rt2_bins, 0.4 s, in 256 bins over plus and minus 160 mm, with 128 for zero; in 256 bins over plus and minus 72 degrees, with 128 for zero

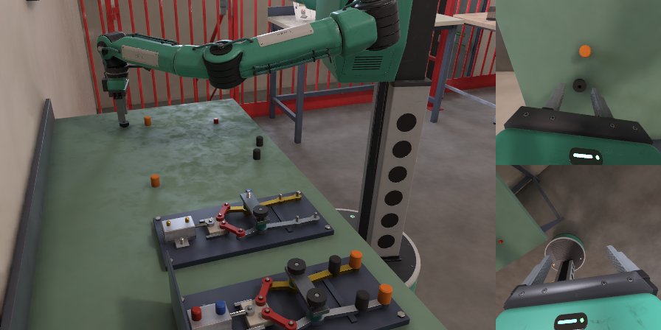R 456 -323 1143, -1 0 -100, -9 -100 0, 110. L 781 95 901, 0 0 -100, -8 100 0, 52. Base. Camera 471 1393 1397, -5 -88 -47, -100 6 0

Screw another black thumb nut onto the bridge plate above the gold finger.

0 128 128 128 128 128 128 0 128 129 126 128 128 128 135 128 128 128
